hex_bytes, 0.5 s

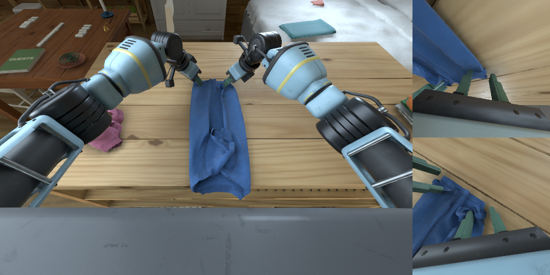R 96 424 539, -35 87 35, 70 0 71, 36. L -43 426 548, 35 87 36, -71 0 70, 38. Base. Head 0 58. Camera 1266, 0 85 53, 100 0 0

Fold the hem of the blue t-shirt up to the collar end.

7F87A980F800800800DEA8047A38158067FB800DDE800800800800800
